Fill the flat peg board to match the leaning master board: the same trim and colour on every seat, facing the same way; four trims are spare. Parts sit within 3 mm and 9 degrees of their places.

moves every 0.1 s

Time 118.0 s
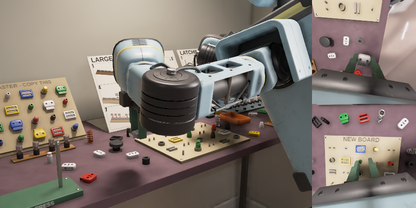C514 R531585527477596518561500579026e575529587 L490579464502600503548501412037e507537388

L500495503499502500500e496497503
L499494502e497496502
L500494501500501501500e499497501
Re500498499 L500493501500501501500e498496502
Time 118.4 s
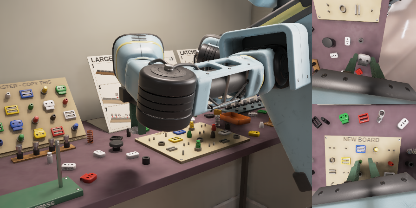C514 R531585527477596518561500579026e575529587 L490577464501600502546501411037e506536389

L499494501499501501500e498495502
L498494501e498495502
L499493500499500501500e499495502
L499493499e498496501
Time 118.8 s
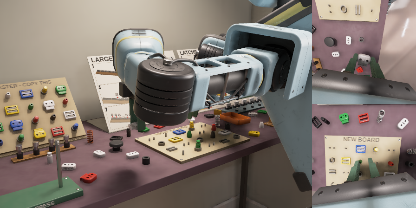C514 R531585527477596518561500579026e575529587 L489574465500600501545501411037e505534390

Re499499500 L499493498499500501500e499496501
Re499500500 L499493498e499495500
L499493497499499500500e499495500
L499493497499499501500e501495499
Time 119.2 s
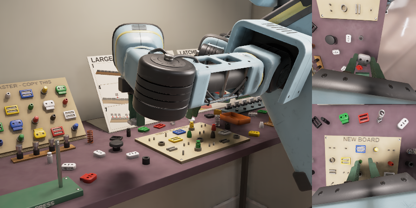C514 R531585527477596518561500579026e575529587 L489571463499600499546500411037e505532390

L499494497499499501500e501496499
L499494496
L498494496499499500500e502495499
Re501502500 L499494496e500506500
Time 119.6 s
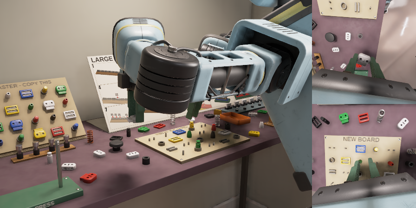C514 R531585527477596518561500579026e575529587 L488568462499600498547499412036e506528389

Re501501500 L499494496500499500500e501503499
L499493496500498501500e502496498
Re501499500 L500495496e502498498
L500496495499499500500e502498497
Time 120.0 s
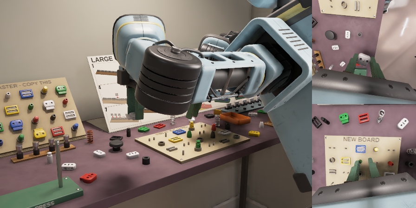C514 R531585527477596518561500579026e575529587 L488566460498600498549499413036e507528389

L500496496500498500500e502497497
Re501499500 L500496496e503500497
L500496496500499500500e502501497
L500496496500499500500e502499497
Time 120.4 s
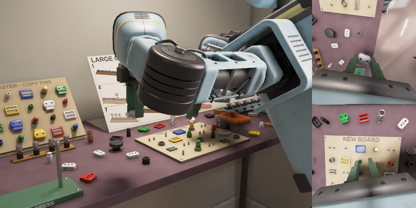C514 R531585527477596518561500579026e575529587 L488564458498600498551499414036e508528388

L500497497500498500500e502499497
L500497497
L501498497501499499500
L501498498501499499500
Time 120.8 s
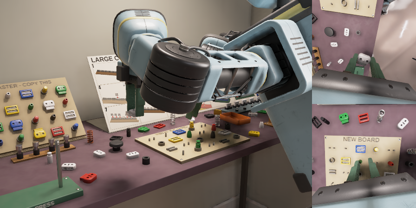C514 R531585527477596518561500579026e575529587 L488563457499600498552499415036e509527386

L500498498
L500498498501499500500
L500498498e501502498
L501498498500499499500
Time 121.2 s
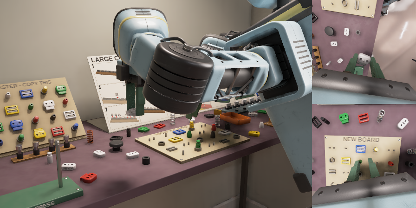C514 R531585527477596518561500579026e575529587 L488562456499600499553500415036e510527385

Le500504500
L500500499
L500499499501500500500
L501499499
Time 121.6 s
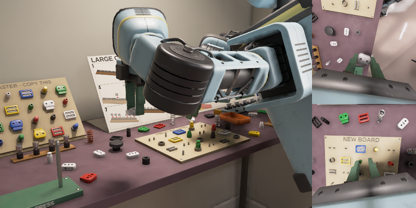C514 R531585527477596518561500579026e575529587 L488561456500600500554500416036e511527385

hold
L500500500e498503500
L500500500500499500500
hold
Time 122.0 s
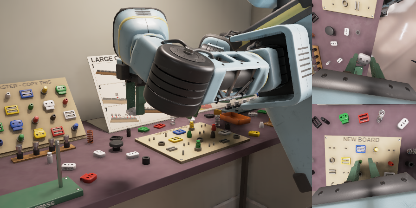C514 R531585527477596518561500579026e575529587 L489561456500600500555500416036e511528385

Le498503500
Re501500500 Le498507501
hold
hold
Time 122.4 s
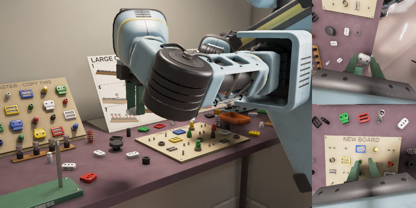C514 R531585527477596518561500579026e575529587 L489561455500600500555500416036e510530385

R505500508500501500505 L505503506500494499500
R511501517500503500500 L511506514500487500500
R516502528500504500500 L516507521500484500500
R521502537500505500497 L519507525500482500500
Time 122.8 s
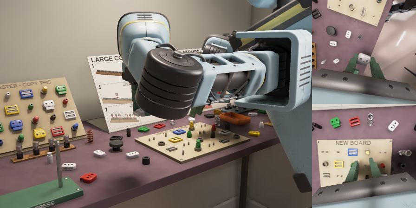C514 R536586536477596519564500576031e579529594 L494564462500600500570500429036e507530388

R525501541500505499500e531498536 L520508529500481500500
R529500542500505499500e534497534 L521509532500481499500
R531499542500505500500e539498534 L522510533500481499500
R533499542500505500500e544499534 L523510532500481500500
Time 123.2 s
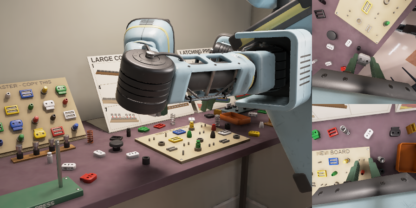C514 R547586552479596520569500572028e595529610 L502568475500600500586500448036e497531400

R533499542500505500500e546498529 L523509532500481500500
R533501541500505499500 L523510531500481500500
R532501541500505499500 L523510531500481500500
R532501541500506499500 L523509532500481500500
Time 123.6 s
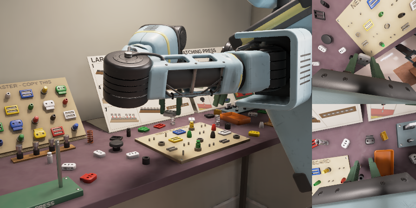C514 R563586573481596521575500566028e617529622 L513572490500600499598500479036e487533418

R532499541501506500500 L523508533500481499500e486501546
R533498540501505500500 L523508533501481499500e490500546
R534499539500505500500 L524509532501481500500e493502548
R534501539500505500500 L525510530500481500500
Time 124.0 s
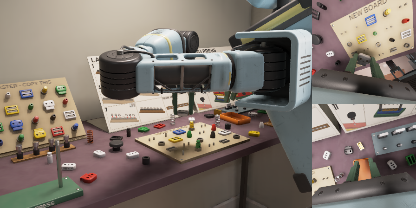C514 R578585591482596523581501559028e643530628 L524576505500600499600500507036e482534439

R533502540500505499500e559501496 L524510530500481500500
R531502540500505499500e557500492 L522511531500481500500
R532500539500505500500 L522511531500481500500
R534499539501505500500 L522511531501481500500
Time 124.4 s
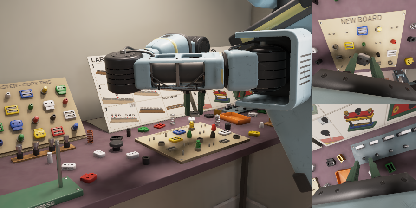C514 R592586609484596524585500553028e670531625 L534581519500600499593500536036e482536460

R534499540501505500500 L521512529501481500500
R533499541500506500500 L519513527500482500500
R534500542500506500500 L514518521500484500500
R534501543500505500500 L509521514501488500500
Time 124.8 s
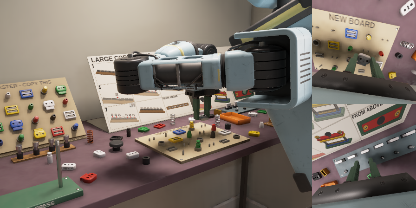C514 R605586625486596525588501547028e690532616 L540587529500600499582500557036e486540475

R533500542500505500500 L504518507501493500500
R532499542501505500500 L501513502
R533499543501505499500 L500508500
R533499545500505500500e512503489 L500505499
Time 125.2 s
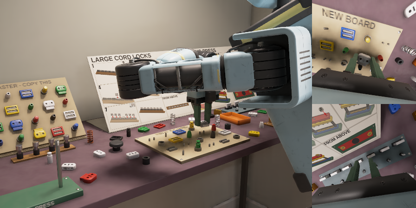C514 R621586647489596526592500539028e700533608 L541593530500600500579500562036e487544476

R532500544500505500500e509504492 Le499498499
R530499542501505500500e505503495 L499500500
R528499541501506500500
R527501541500506499500
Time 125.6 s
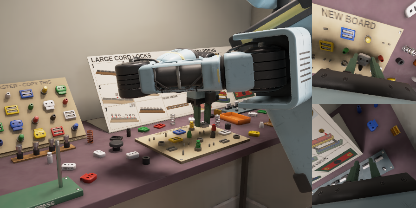C514 R634586666491596527595500531028e703534606 L541594530500600500579500562036e487543476

R525500543500505500500
R523500544501505500500
R519501547501505500500
R512502550501505500500
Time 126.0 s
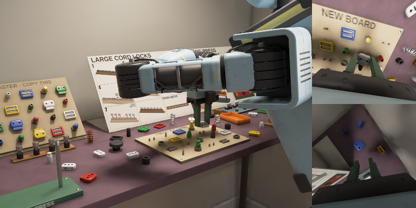C514 R644586686492596528597501524028e698533610 L541594530500600500579500562036e487543476

R502502551501505500500
R494501550501505499500
R489501544501505499500e455496526
R487501539501504500500
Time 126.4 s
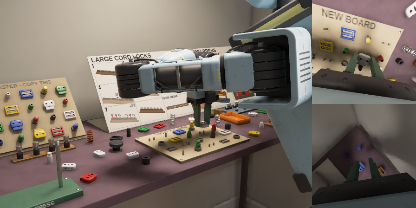C514 R641587707495596528599500517028e681532621 L541594530500600500579500562036e487543476

R488502535501504500500
R490510527
R492513518500502499500
R496510508
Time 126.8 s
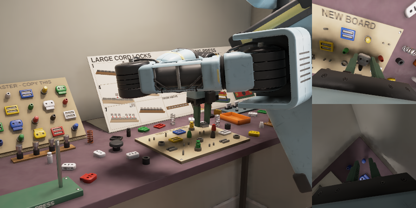C514 R638591717496596528599500514028e662534627 L541594530500600500579500562036e487543476

R497504502501501500500
hold
R500500500
hold
hold
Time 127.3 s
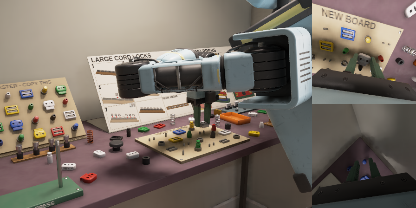C514 R637591717496596529599500513028e661534627 L541594530500600500579500562036e487543476

R500509498 L500501500499495499500
R500518497 L501502500499491499500
R499519498 L501502499499490499500
R498515499 L500502499500490500500
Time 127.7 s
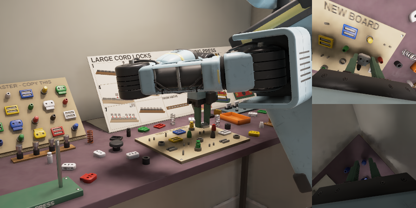C514 R637598716496596529599500513028e662536627 L541594530502600499570500571036e487544476

R498510499 L499501499500493500500
R500505500 L500501499
L500500499
hold
hold
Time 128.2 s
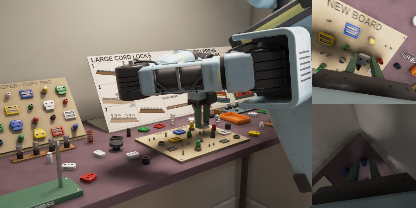C514 R637600716496596529599500513028e661538627 L541595530502600499567500574036e487545475

hold
L500505500500499500500
L500509500
L499509500
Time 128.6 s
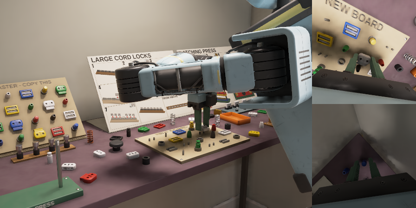C514 R637600716496596529599500513028e661538627 L541597530502600499567500575036e487546475

L499508501
L500507501
L500507501
L500506500
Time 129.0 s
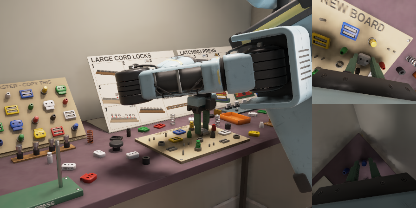C514 R637600716496596529599500513028e661538627 L541600530502600499567500575036e487548475

L501504500
L501503500
hold
hold
R500500500500500500480 L500503500500500500515
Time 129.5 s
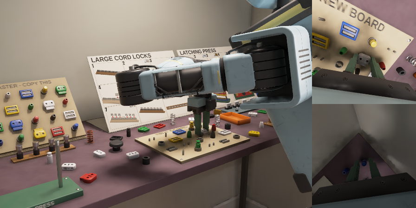C514 R637600716496596529599500513028e661538627 L541601530502600499567500575036e487548475

L500503500500500500510
R500500500
hold
hold
hold
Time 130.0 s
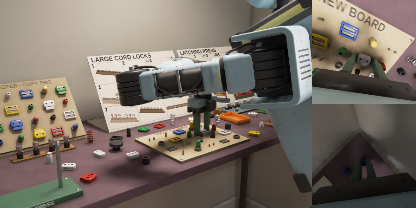C514 R637600716496596529599500513014e661538626 L541601530502600499567500575046e487549475

R500495500 L500495500
R499486499 L500487499
R499476498 L499478500
R500466497 L496470501
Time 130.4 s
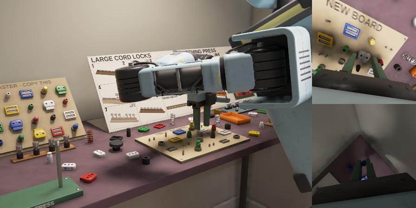C514 R637594716496596529599500513014e663535626 L541596530502600499567500575046e487546475

R499466493 L492470504e498480501
R496474487 L488477508e498483500
R496485488e515491496 L490486508
R498494494 L495494504
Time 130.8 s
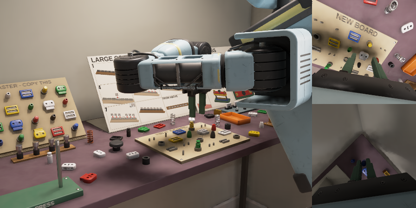C514 R636582711496596529599500513014e670531625 L537585533502600499567500575046e486539475

hold
hold
hold
hold
R505500493 L494501505498500498507
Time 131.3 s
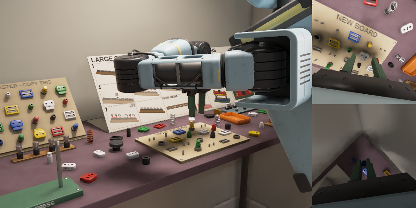C514 R636582711496596529599500513014e670530625 L537585533502600499567500575046e486539475

R510500486 L486501511496499496500
R516500478 L477500517495498495500
R520501471 L469499522495498494500
R523501469 L464498526495498494500
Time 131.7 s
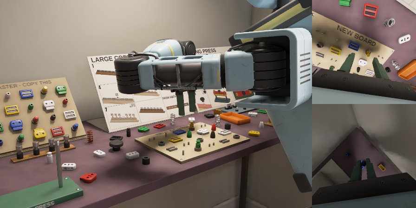C514 R642582702496596529599500513014e684531619 L527585540510599492565500576053e486540476

R522501469 L462498528495498494500
R519501470499498500500 L461501528495498494500
R514500472499496500500 L463505526495498494500
R505499474499494500500 L472511521496499495500
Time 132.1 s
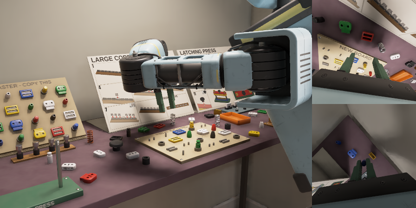C514 R651582689495596529599500516014e698533610 L510586552520597484563499578053e490540484

R496500475499491500500 L482514515497499497500
R487500474500487500500 L491511508
R480499472500484500500 L498506503e501498502
R474500467499483500500
